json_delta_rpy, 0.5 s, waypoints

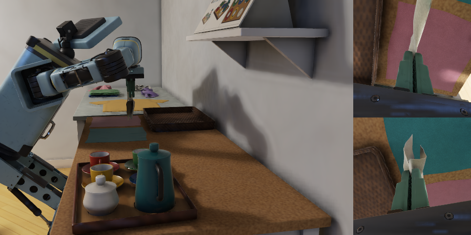R 432 -149 173, 1 0 -100, -100 0 -1, 2. L 434 42 175, 1 0 -100, -100 0 -1, 2. Base. Camera 336 -1682 378, 19 96 -20, 98 -19 0

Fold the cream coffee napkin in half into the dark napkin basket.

{"right": {"position": {"x": 74.8, "y": 26.5, "z": 13.3}, "rotation": {"roll": -0.2, "pitch": -7.4, "yaw": 0.1}}, "left": {"position": {"x": 74.5, "y": 27.0, "z": 9.9}, "rotation": {"roll": -0.3, "pitch": -7.6, "yaw": 0.0}}, "base": {"forward": -0.1, "left": -0.1, "turn_left": 0.0}}
